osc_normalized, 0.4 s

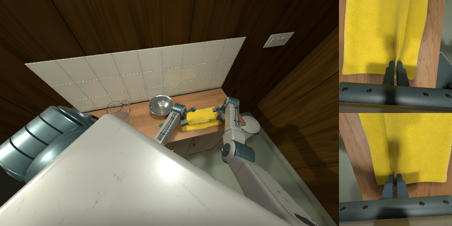R 713 -50 829, 6 5 -100, 72 69 8, 6. L 533 153 830, 20 -21 -96, -72 -69 0, 5. Camera 116 38 1594, 48 29 -83, 52 -85 0

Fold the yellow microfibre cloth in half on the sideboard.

[-0.027, -0.026, 0.039, 0.000, 0.000, 0.000, 0.91, -0.016, -0.015, 0.028, 0.000, 0.000, 0.000, 0.92]
